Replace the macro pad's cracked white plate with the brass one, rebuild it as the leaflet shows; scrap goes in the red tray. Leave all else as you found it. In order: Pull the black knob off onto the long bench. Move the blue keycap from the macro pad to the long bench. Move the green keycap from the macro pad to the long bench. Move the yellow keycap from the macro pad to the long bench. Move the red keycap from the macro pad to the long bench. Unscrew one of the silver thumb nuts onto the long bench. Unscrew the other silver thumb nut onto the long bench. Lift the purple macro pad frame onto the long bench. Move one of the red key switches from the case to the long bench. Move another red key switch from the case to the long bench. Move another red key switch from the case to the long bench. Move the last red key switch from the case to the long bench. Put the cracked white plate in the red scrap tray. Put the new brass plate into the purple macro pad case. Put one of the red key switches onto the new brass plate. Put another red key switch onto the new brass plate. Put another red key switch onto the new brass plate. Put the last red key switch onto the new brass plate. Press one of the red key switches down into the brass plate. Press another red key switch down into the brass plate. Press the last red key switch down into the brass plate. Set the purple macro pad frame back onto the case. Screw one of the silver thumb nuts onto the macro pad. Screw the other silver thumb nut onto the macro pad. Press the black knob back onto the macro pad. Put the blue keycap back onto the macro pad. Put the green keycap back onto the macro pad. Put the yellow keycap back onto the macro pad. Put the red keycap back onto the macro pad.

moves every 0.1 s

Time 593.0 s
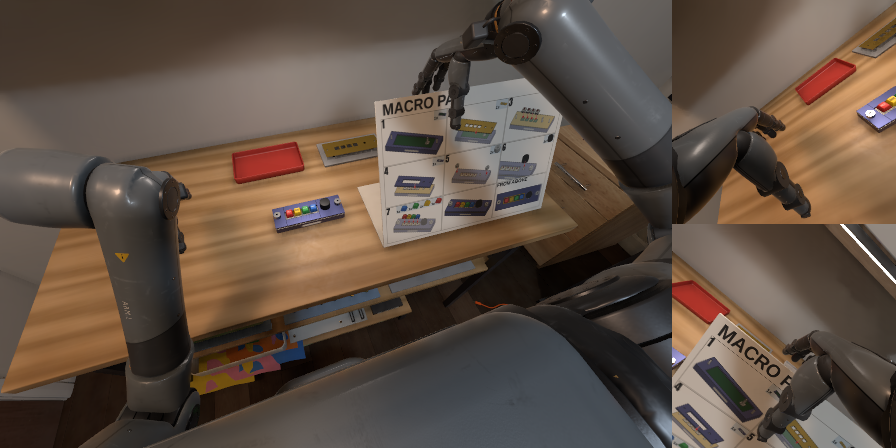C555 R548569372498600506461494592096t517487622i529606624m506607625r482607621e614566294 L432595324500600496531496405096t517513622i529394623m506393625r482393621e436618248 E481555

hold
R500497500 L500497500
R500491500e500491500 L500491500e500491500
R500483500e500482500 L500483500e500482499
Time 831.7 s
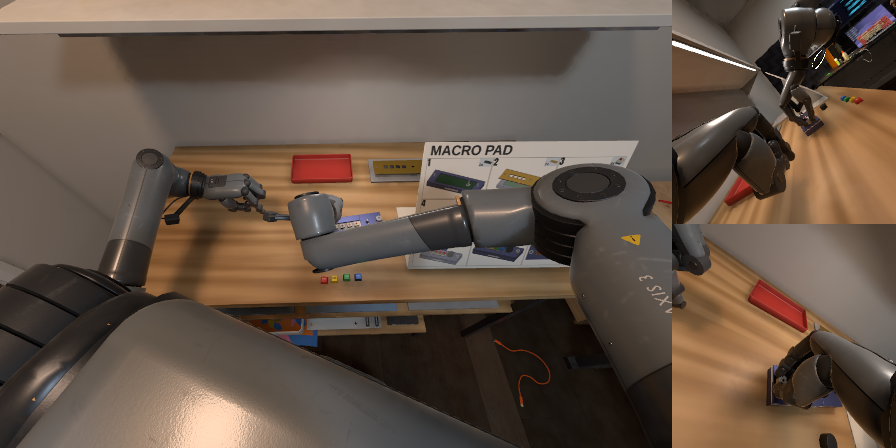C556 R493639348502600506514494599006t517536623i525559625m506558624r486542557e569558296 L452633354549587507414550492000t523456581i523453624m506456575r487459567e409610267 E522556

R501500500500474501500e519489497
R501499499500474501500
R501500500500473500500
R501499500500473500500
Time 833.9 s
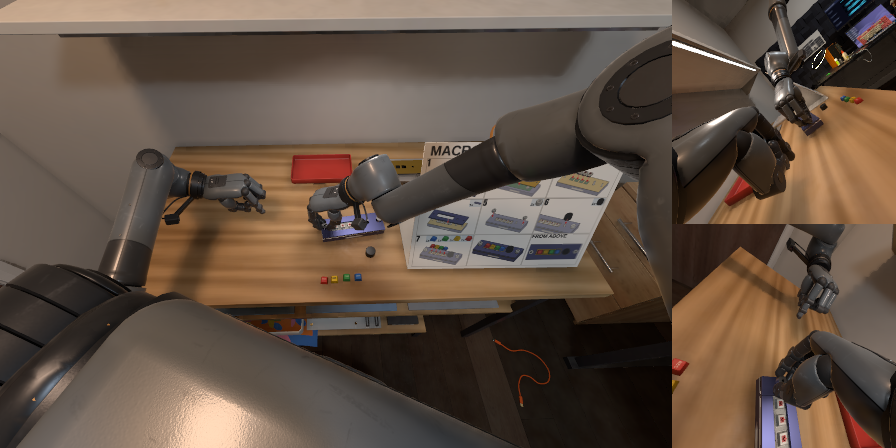C556 R492638348494600502404494527006t517536623i525559625m506558625r486542557e561527296 L452633354549587507414550492000t523456581i523453624m506456575r487459567e409610267 E522556

R500502500t500507498i500496499
Rt500502500i500499500m500499500
R501500500t500499500i500501500m500501500
Rt500499500i500501500m500502500
Rt500498500i500502500m500502500
Rt500497500i500502500m500503500
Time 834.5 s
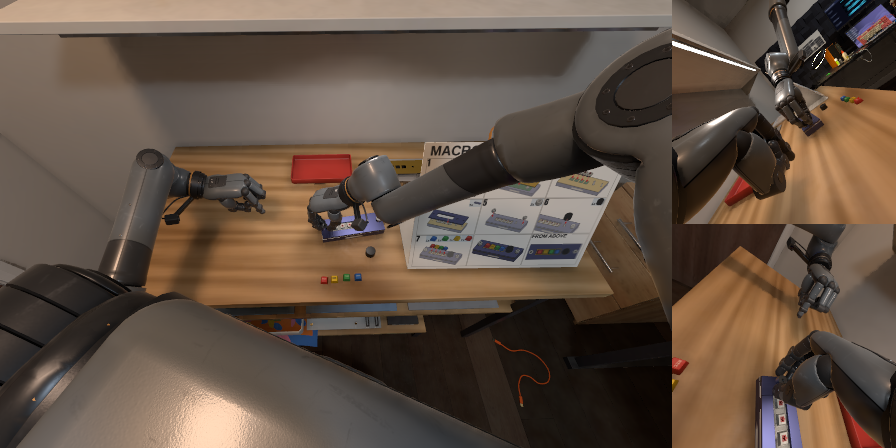C556 R492639348494600503404494527010t517534623i525562625m506560625r486542557e561527297 L452633354549587507414550492000t523456581i523453624m506456575r487459567e409610267 E522556

hold
Rt500499500i500501500
R500500499500501500500
R499500499500506500500
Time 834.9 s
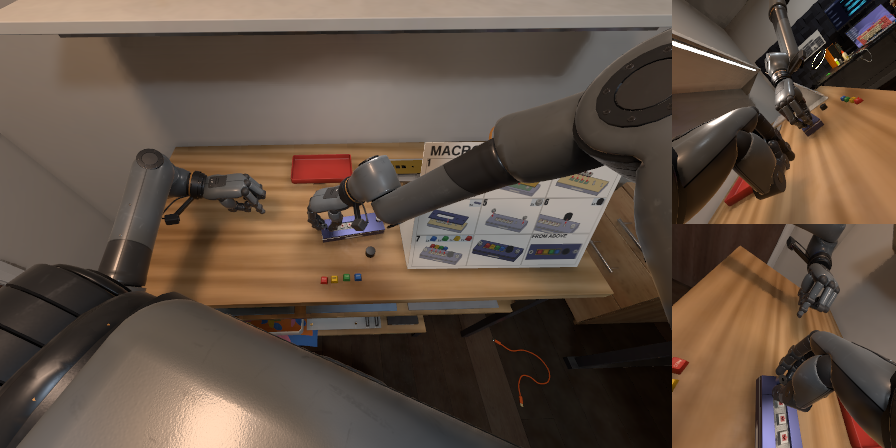C556 R492639348495600503404494528014t517532623i525563625m506562625r486542557e561527297 L452633354549587507414550492000t523456581i523453624m506456575r487459567e409610267 E522556

R499501499500512500500m500501500r500499502
R499501499500520500500t500499500r500499505
R500500499500526500500r500498506e544541495
R501500500500529500500r500499505e536543493
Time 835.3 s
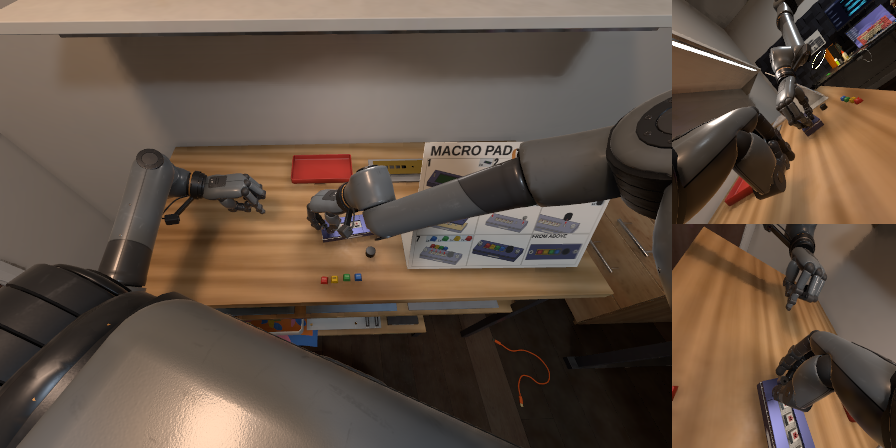C556 R492639348496600503415495553015t517532623i525563625m506563625r487541561e575538296 L452633354549587507414550492000t523456581i523453624m506456575r487459567e409610267 E522556

R500499500501530500500e522538494
R499499500501530500500r500500502e512531495
R499500500501530500500e502524498
R499501499500530500500r500500502e494519501
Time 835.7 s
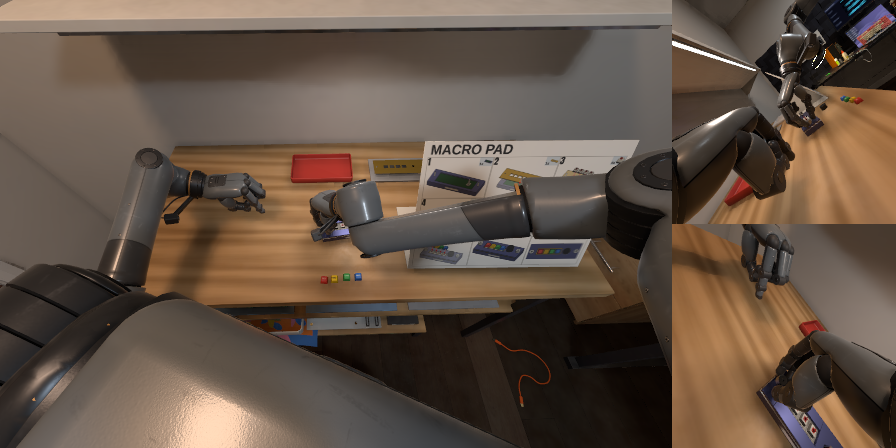C556 R493639348498600506447494584015t517531623i525563625m506563625r487541564e581551294 L452632354549587507414550492000t523456581i523453624m506456575r487459567e409610267 E522556

R498500499500529500500r500500502e489515502
R498500499500529500500e485513503
R498500500501529500500r500500501e482512504
R498501500500529499500r500500501e480513504
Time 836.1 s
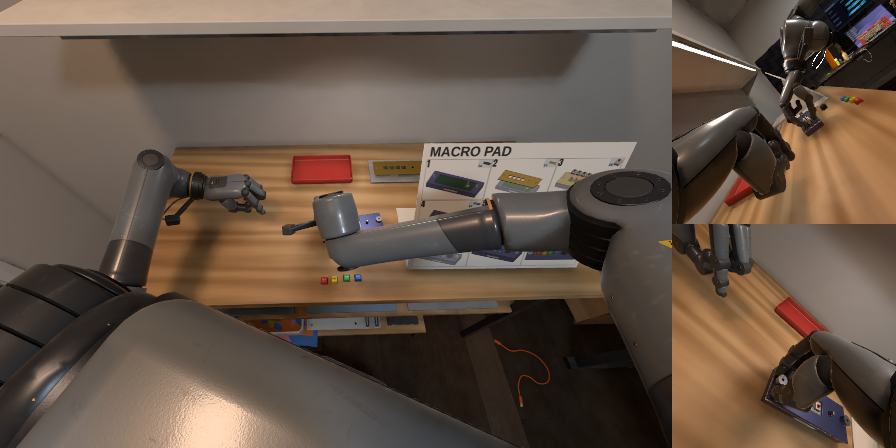C556 R493639348499600506488494599015t517531623i525563625m506563625r487540566e576558295 L452633354549587507414550492000t523456581i523453624m506456575r487459567e410610267 E522556

R499500501500529499500e478512504
R499500501500529499500e476511503
R499500500500529500500e475512502
R499500500500529500500e474512501
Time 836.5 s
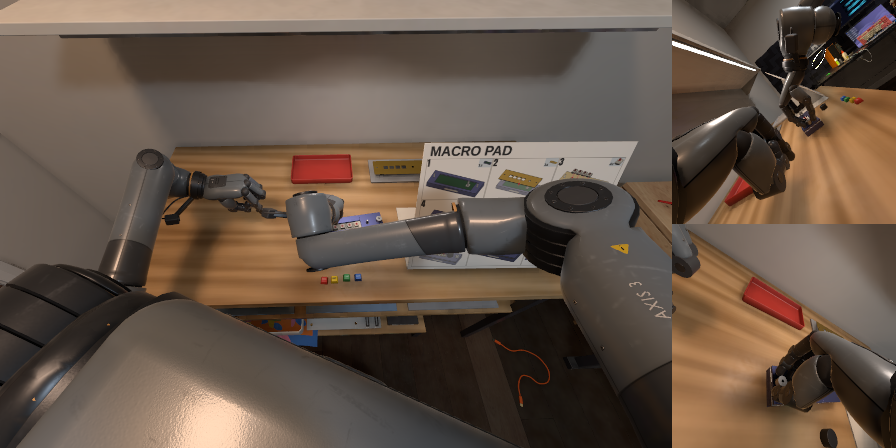C556 R494639348502600506531494595015t517531623i525563625m506563625r487540567e567563296 L452633354549587507414550492000t523456581i523453624m506456575r487459567e409610267 E522556

R499501500500529499500e473513500
R499500500500529499500e472513500
R499500500500528499500e473505500
R499500500500523500500e476497501
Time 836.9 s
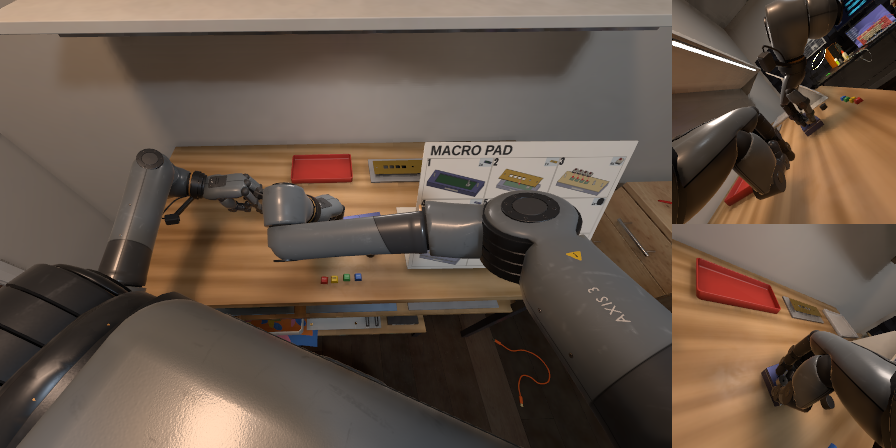C556 R494639347504600504564494577015t517531623i525563625m506563625r487540567e556567296 L452633354549587507414550492000t523456581i523453624m506456575r487459567e409610267 E522556

R499500500500517500500e482496501
R500500500500509500500
hold
hold
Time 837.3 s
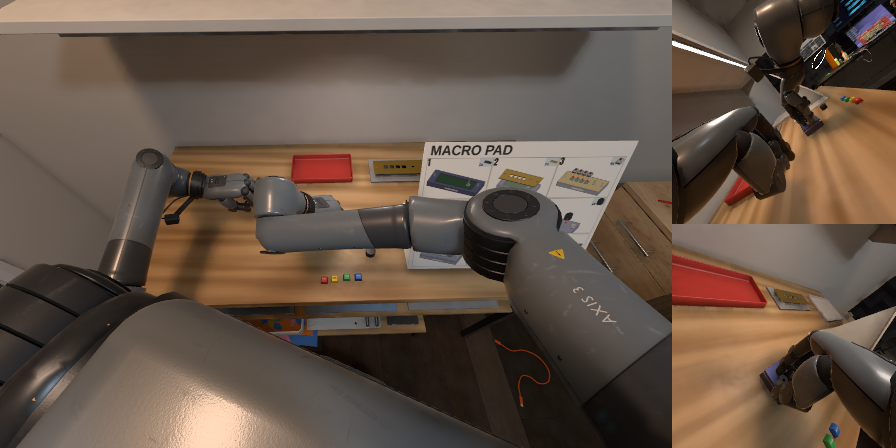C556 R494639347505600503579494562015t517531623i525563625m506563625r487540567e551566296 L452632354549587507414550492000t523456581i523453624m506456575r487459567e409610267 E522556

hold
R501500500t500504500i499494499m500494499
R502500500
Rt500504500i499494500m500495500
Rt500501500i500499500m500499500
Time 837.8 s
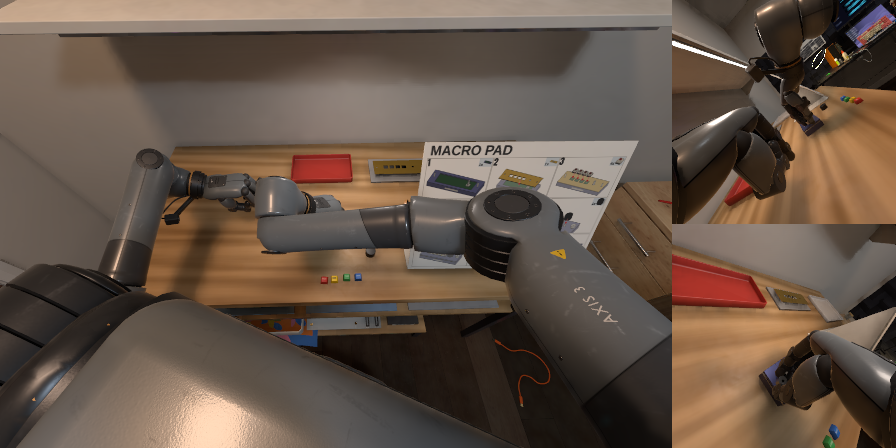C556 R494639347505600503578494562010t517533624i525559625m506559625r487540567e552566296 L452633354549587507414550492000t523456581i523453624m506456575r487459567e409610267 E522556

Rt500505498i500498499m500499499r500500499
Rt501509497i500497498m500497498r500500497
R501500499500495500500t501510497i500495498m500496498
R501500499500488500500r500500497
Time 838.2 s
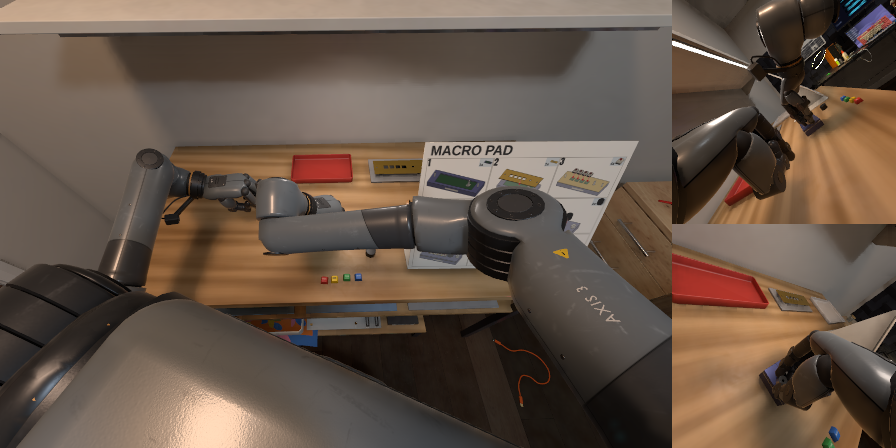C556 R494639347505600503577494564008t517535623i525560624m506559624r487541564e553566296 L452633354549587507414550492000t523456581i523453624m506456575r487459567e410610267 E522556

R501499500500481500500i500494498r500500497
R501499500500476500500
R501499499500474500500r500500497
R502499499500473500500e522486501
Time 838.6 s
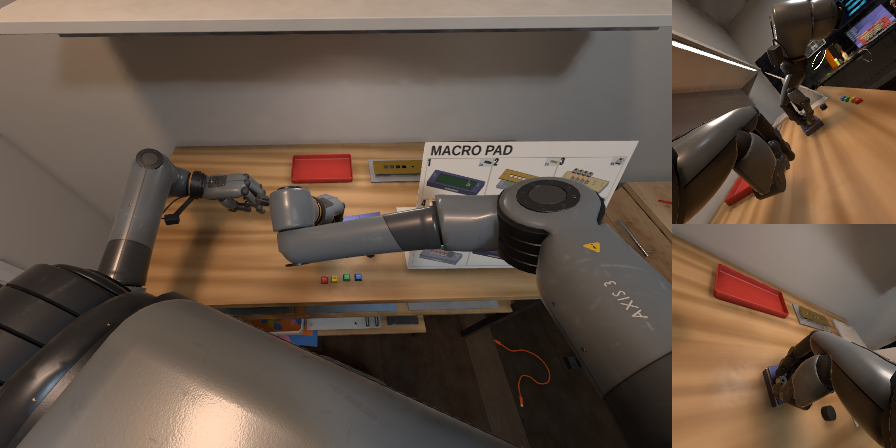C556 R494639348504600505552494585007t517535623i525559624m506558624r487541561e560563297 L452633354549587507414550492000t523456581i523453624m506456575r487459567e409610267 E522556

R501500499500473500500r500500497e522485501
R501500500500473500500e522487499
R501499500500473500500e522488498
R501499500500473501500r500501498e521487497
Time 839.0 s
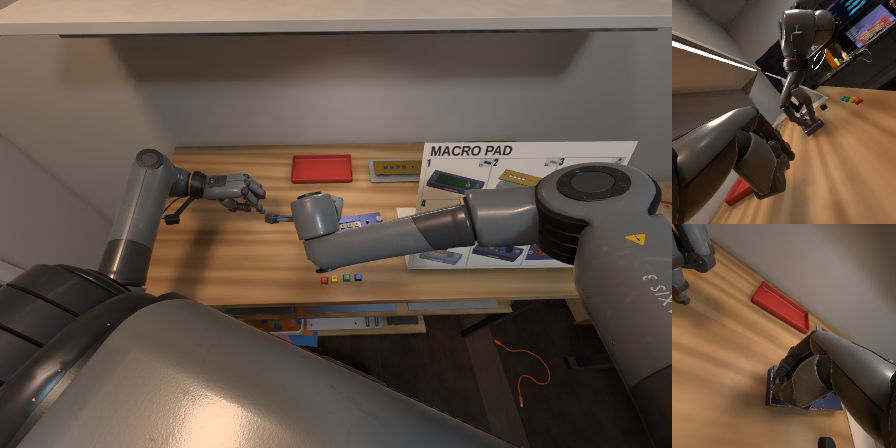C556 R494639348502600506510494599007t517535623i525559624m506558624r487541558e569557297 L452633354549587507414550492000t523456581i523453624m506456575r487459567e409610267 E522556

R502499500500473501500
R502499500500473500500
R502499500500473500500r500502499
R502499500500473500500e515488497
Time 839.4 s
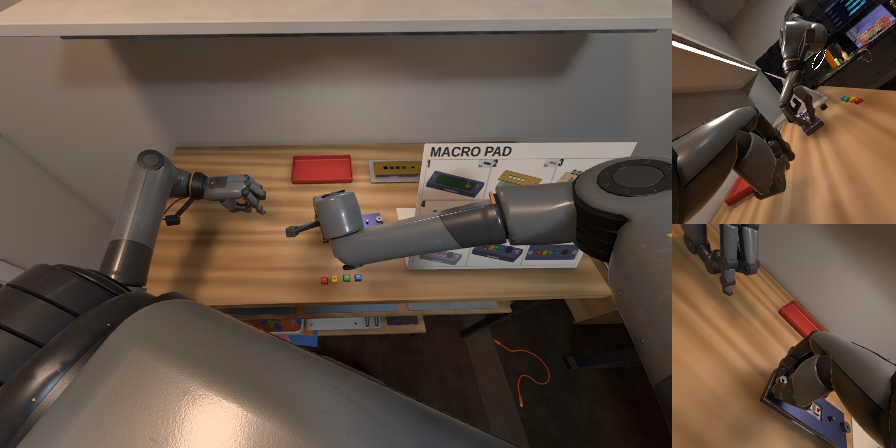C556 R493640348499600506471494596007t517535623i525559624m506558624r486542556e577554295 L452633354549587507414550492000t523456581i523453624m506456575r487459567e410610267 E522556

R502499500500472501500e513486497
R502499500500472501500e509485498
R502499501500473500500
R502499501500473500500
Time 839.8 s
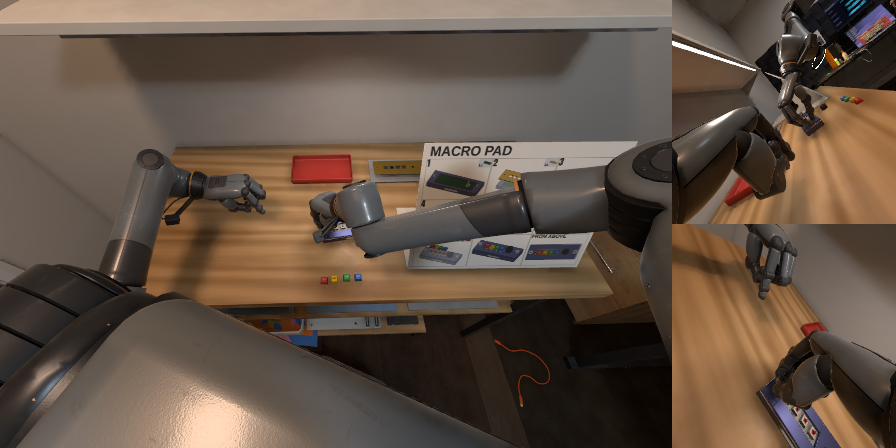C556 R493639348497600505436494576007t517535623i525560624m506558624r486543556e580547294 L452633354549587507414550492000t523456581i523453624m506456575r487459567e409610267 E522556

R502499501500473500500
R501499501500473500500
R501500501500473501500
R501499501500474501500
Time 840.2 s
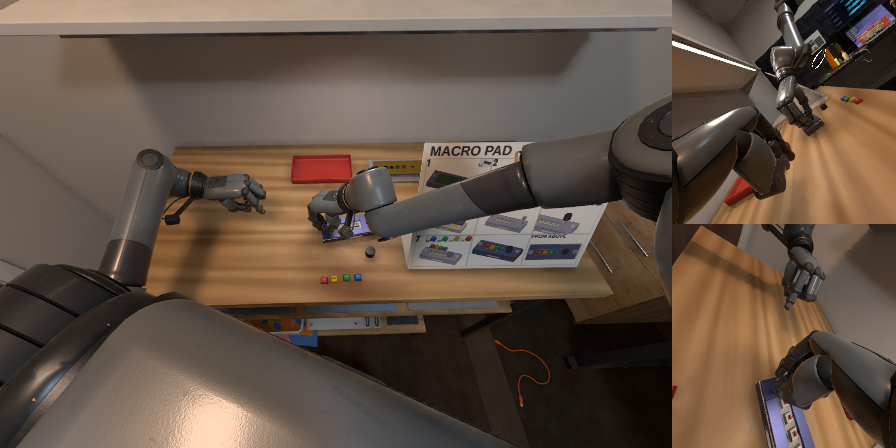C556 R492639348494600504411493545007t517536623i525560624m506558624r486543556e574537296 L452633354549587507414550492000t523456581i523453624m506456575r487459567e409610267 E522556

R501498501500479500500
R501497501500485499500
R501497501500492500500
hold
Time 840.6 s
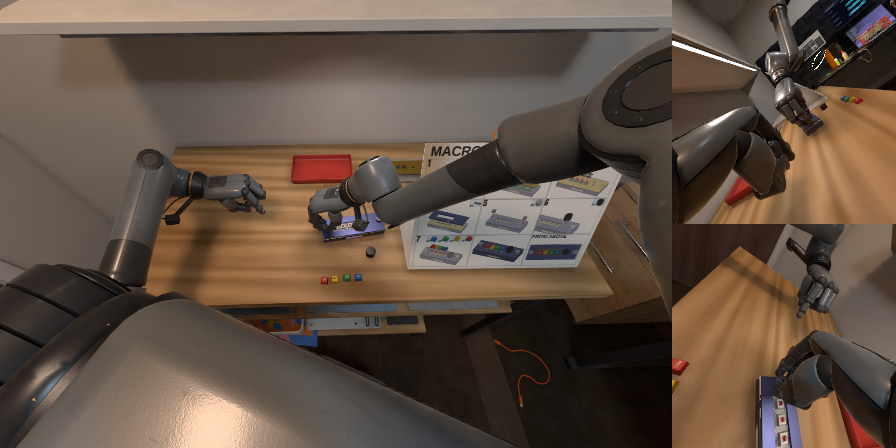C556 R493639348494600503404494528007t517536623i525560624m506558624r486543556e563528296 L452633354549587507414550492000t523456581i523453624m506456575r487459567e410610267 E522556

R501498500
hold
hold
hold
hold
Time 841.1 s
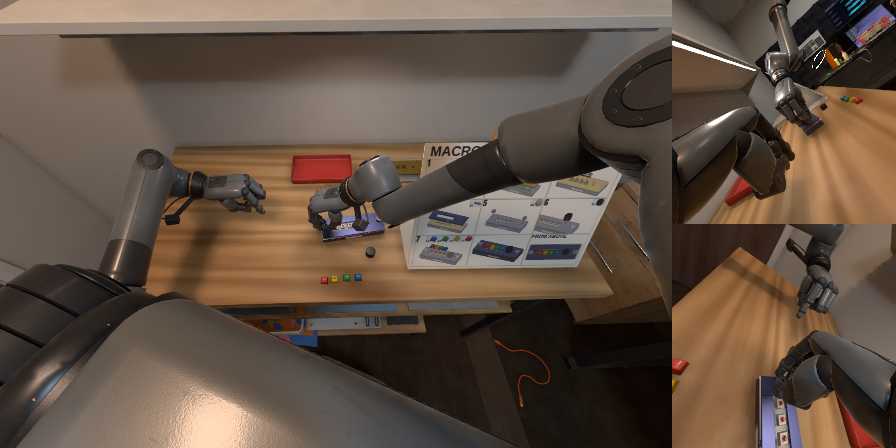C556 R493639348494600503404493528007t517536623i525560624m506558624r486543556e562528296 L452633354549587507414550492000t523456581i523453624m506456575r487459567e410610267 E522556

R501501500
R501502500t500506498i500495499
Rt500502500i500498500m500499500
Rt500499500i500501500m500501500
R500501500t500498500m500502500
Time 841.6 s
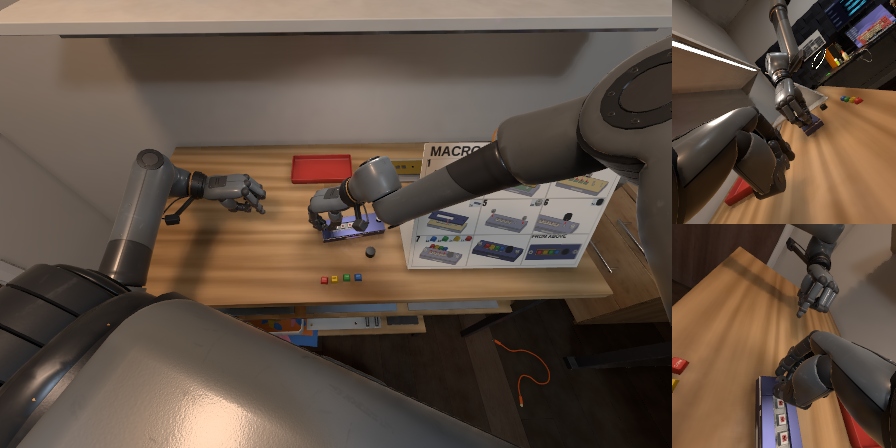C556 R493639348494600503404493528009t517535623i525561625m506559624r486543556e563528297 L452633354549587507414550492000t523456581i523453624m506456575r487459567e410610267 E522556

Rt500498500i500502500m500502500
Rt500498500i500502500m500502500
hold
R500500499
R500500499500501500500i500499500m500501500r500499502
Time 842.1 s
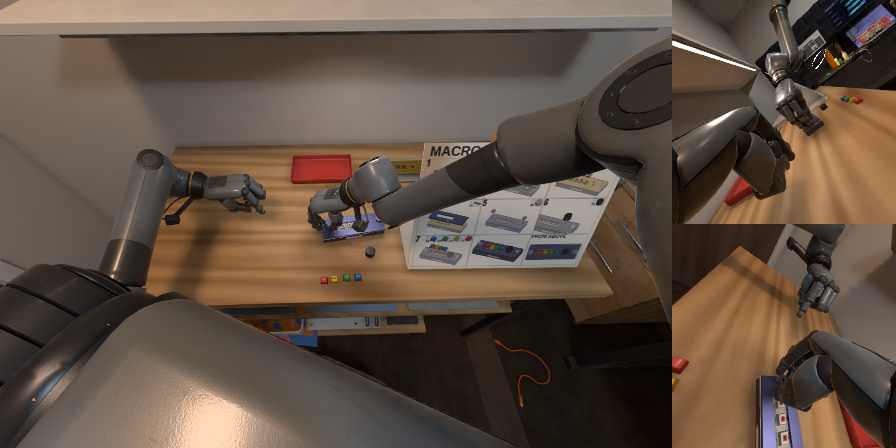C556 R493639348494600503404494528013t517532623i525563625m506561624r486543556e562528297 L452633354549587507414550492000t523456581i523453624m506456575r487459567e410610267 E522556

R500499500500506500500m500501500
R500499500500512500500r500499502
R500500499500520500500t500499500m500501500r500499503
R500501499500526500500r500499505e540538495
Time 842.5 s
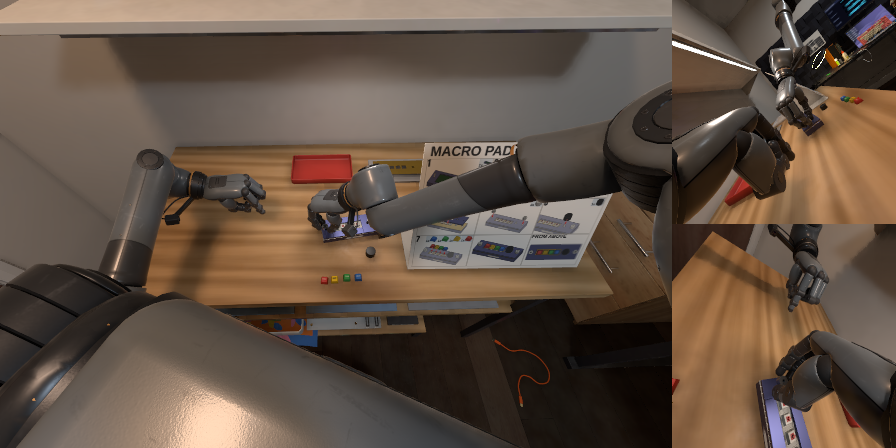C556 R493640348495600503413494549013t517532623i525562625m506562624r487542559e572534296 L452633354549587507414550492000t523456581i523453624m506456575r487459567e410610267 E522556

R501500500500529500500i500501500r500499505e533540493
R500499500500530500500t500499500r500499504e521536494
R500499500500530500500e511531496
R499499500501529500500e502523498
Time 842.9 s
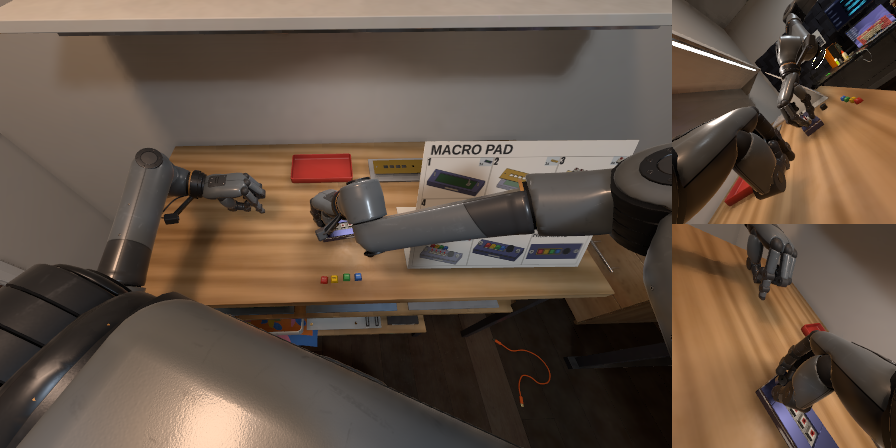C556 R493638348497600505442494581015t517531623i525563625m506562624r487540564e582548294 L452632354549587507414550492000t523456581i523453624m506456575r487459567e409610267 E522556

R499501499501529500500r500500501e494519501
R499501499500529499500r500500502
R499501499500529499500
R498500500500529499500
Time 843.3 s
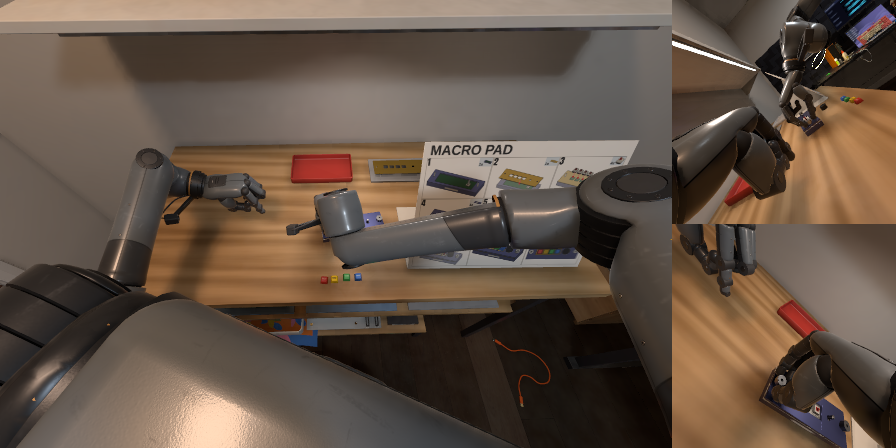C556 R494638348499600506477494597015t517531623i525563625m506562624r487540566e578556294 L452632354549587507414550492000t523456581i523453624m506456575r487459567e409610267 E522556

R498501500500529499500r500500501e479511504
R499501500500529500500e477510504
R499500500500529500500e477511503
R499501500500530499500e475512503
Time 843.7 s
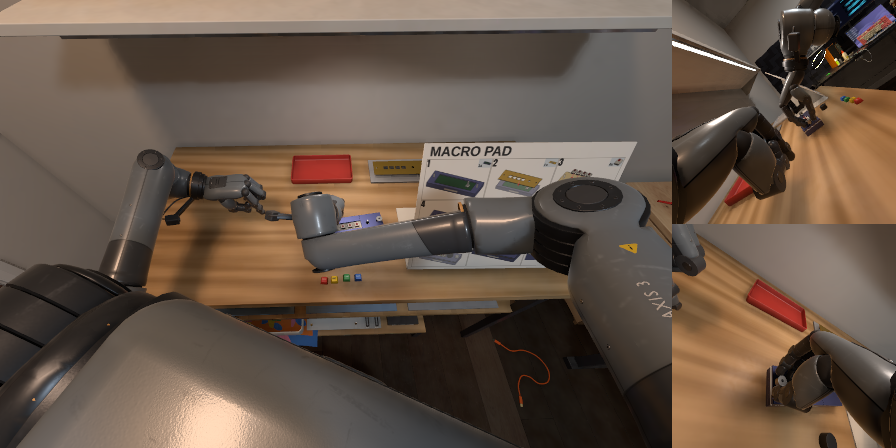C556 R494639348501600506526494596015t517531623i525563625m506562624r487540567e570562296 L452633354549587507414550492000t523456581i523453624m506456575r487459567e409610267 E522556

R499500501500529499500
R499500500500529499500
R499500500500529499500
R499501500500528499500e472504500
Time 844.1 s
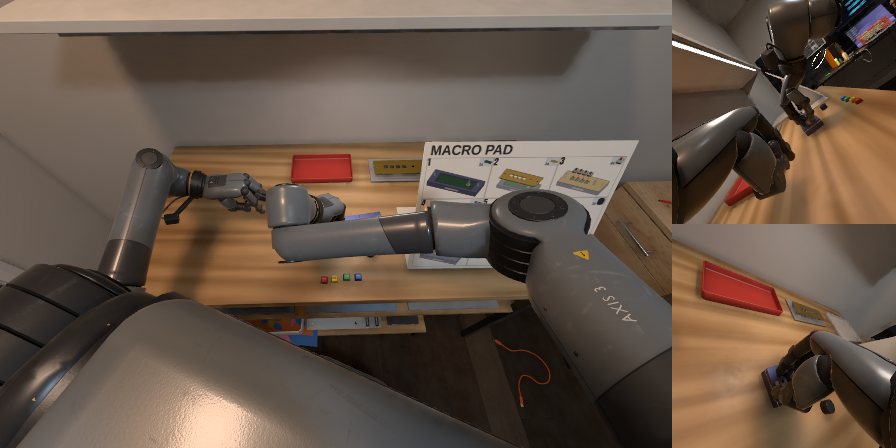C556 R494639348504600505560494580015t517531623i525563625m506562624r487540567e559567296 L452632354549587507414550492000t523456581i523453624m506456575r487459567e409610267 E522556

R500501500500523500500e476495502
R500500500500517500500e483496501
R500499500500509499500
hold
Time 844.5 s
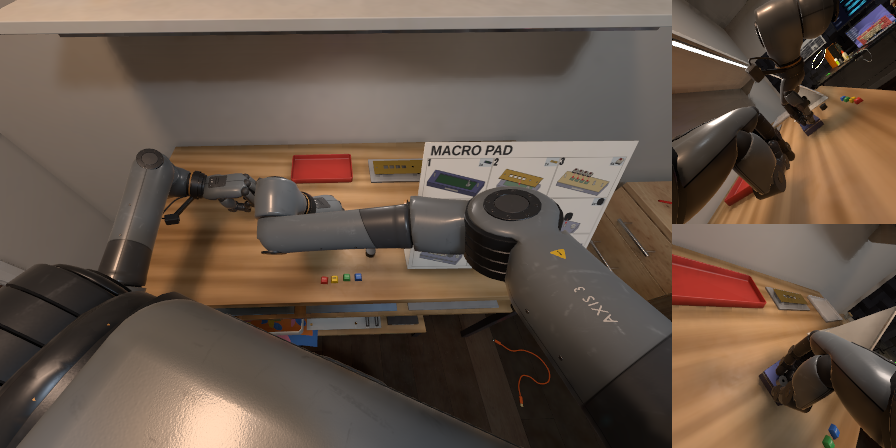C556 R494639347506600503579493561015t517531623i525563625m506562624r487540567e552566296 L452633354549587507414550492000t523456581i523453624m506456575r487459567e409610267 E522556

R500500500500500500500
hold
R501500500t500501500i500496499m500498500
Rt500504500i499494499m500496500
Ri500495500m500496500
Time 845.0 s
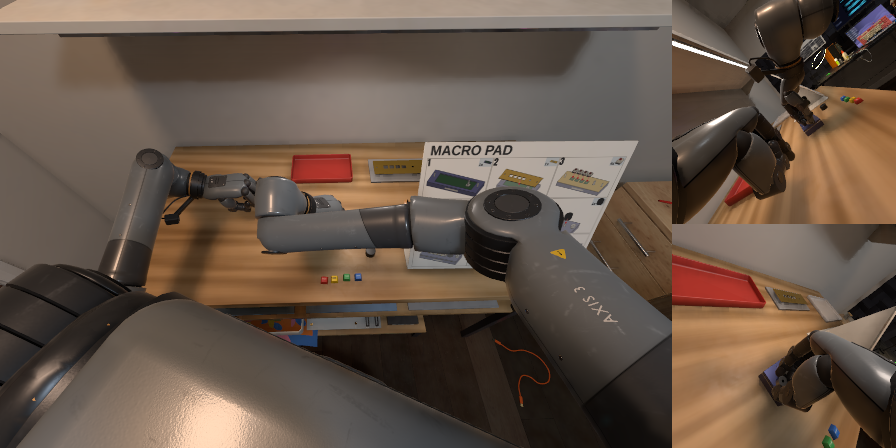C556 R494639347506600503579494561011t517533623i525560624m506560624r487540567e552566296 L452633354549587507414550492000t523456581i523453624m506456575r487459567e409610267 E522556

Ri500501500m500495500
Rt500498500m500495500
Rt500502499i500498499m500499499
Rt501507498i500495499m500499498r500500499
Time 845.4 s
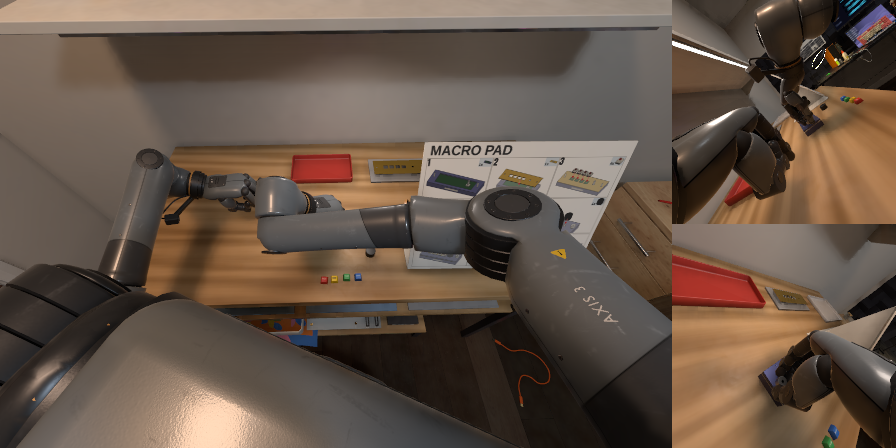C556 R494639347506600503579493561010t517532623i525560624m506558625r487540567e552566296 L452633354549587507414550492000t523456581i523453624m506456575r487459567e409610267 E522556

Rr500500497
R500500500500499500500t500506499i500497500
R500500499500494500500t500506499m500498500r500500497
R501500499500489500500t500506498i500496499m500497499r500500497
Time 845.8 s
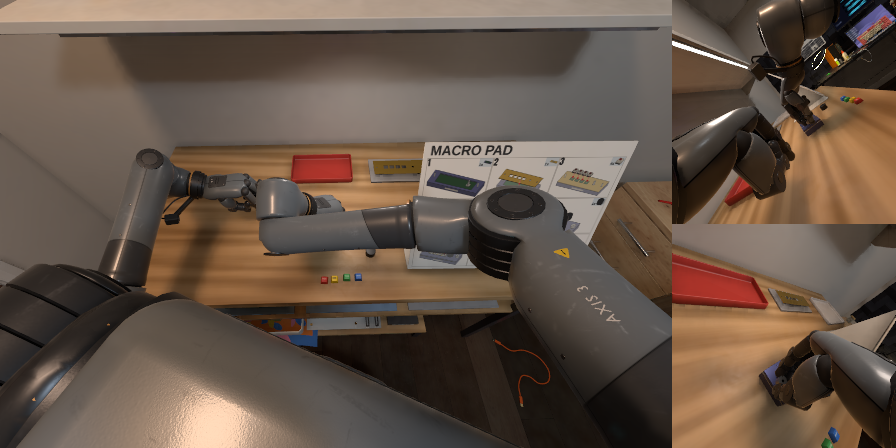C556 R494639347506600504575493566009t517534623i525560625m506559624r487540563e553566296 L452633354549587507414550492000t523456581i523453624m506456575r487459567e410610267 E522556

R500500499500482500500t500507498
R500500500500476500500i500495498r500500497
R500499499500473500500i500495498r500500497e522486502
R501499499500473500500t501507498e522485501
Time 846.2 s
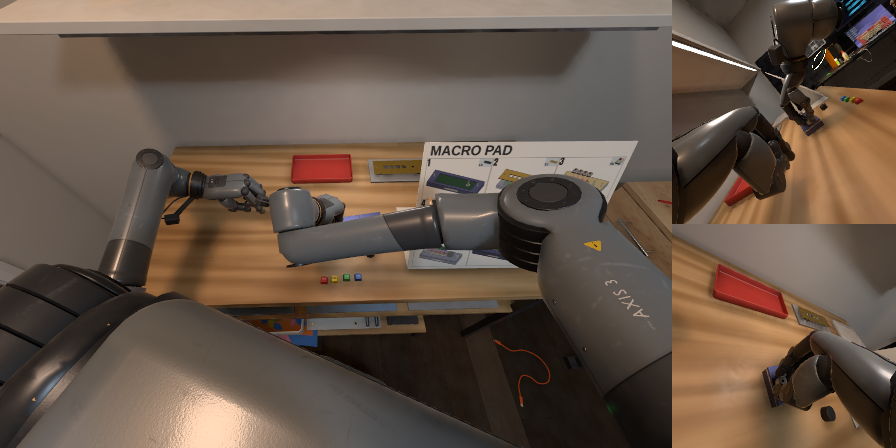C556 R494639348504600505548493588008t517534623i525560625m506558624r487541559e560562297 L452633354549587507414550492000t523456581i523453624m506456575r487459567e409610267 E522556

R501500499499473500500t501508498i500494498r500501497e522487500
R501500499499473501500e522488499
R501500499500474501500t501509497m500497499
R501500499500474501500i499493498r500501499
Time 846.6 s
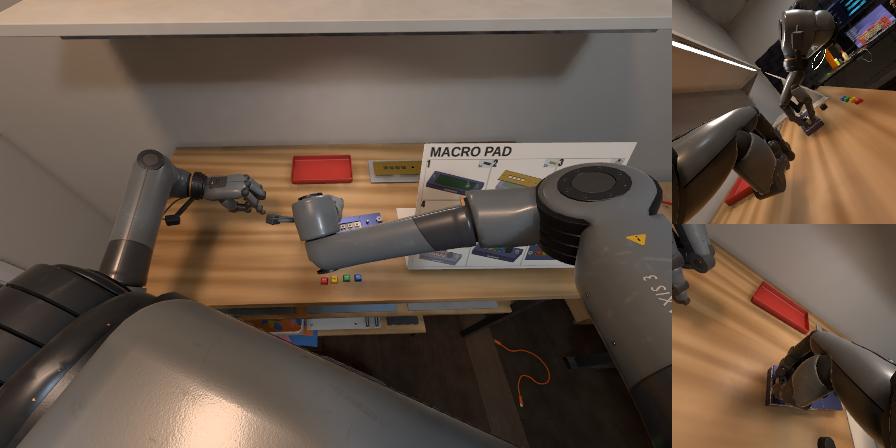C556 R494640348502600506510494599007t518535623i525560625m506557624r487542557e569557296 L452633354549587507414550492000t523456581i523453624m506456575r487459567e410610267 E522556

R501500500500473500500t500508498
R501499500500473500500t499507498r500501499e518488497
R501499500500473501500e516487497
R501499500500474501500
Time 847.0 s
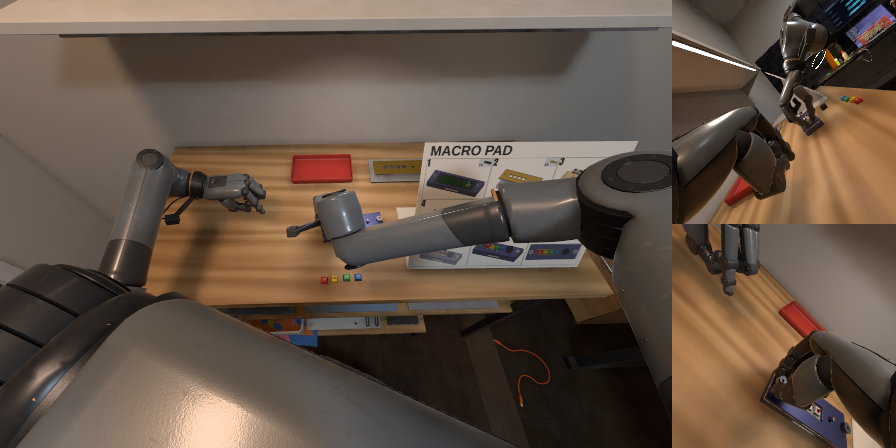C556 R494639348499600506470494595007t518535623i525560625m506557624r486543556e577553295 L452633354549587507414550492000t523456581i523453624m506456575r487459567e410610267 E522556

R502499500500474500500
R502499500500473500500
R502499500499473500500
R501499501499474501500e499479501
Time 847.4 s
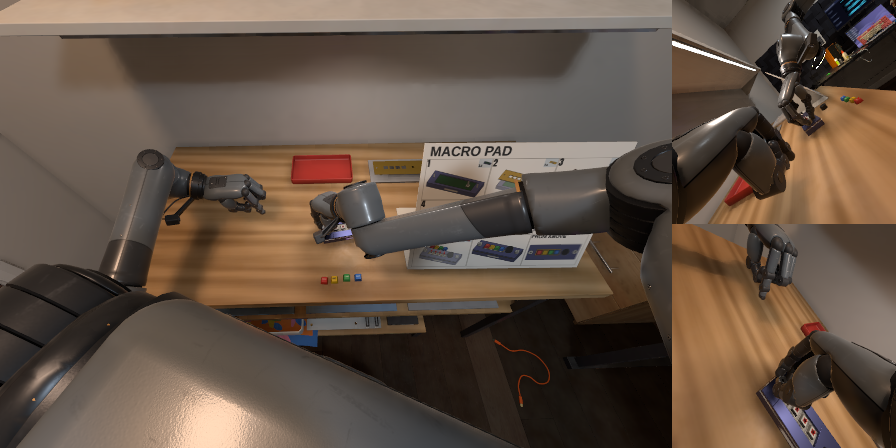C556 R493639348497600505435494576007t517535623i525560625m506557624r486543556e581548294 L452633354549587507414550492000t523456581i523453624m506456575r487459567e410610267 E522556

R501499501500474501500
R501499501500473500500
R501500501500473500500
R501499502500475500500
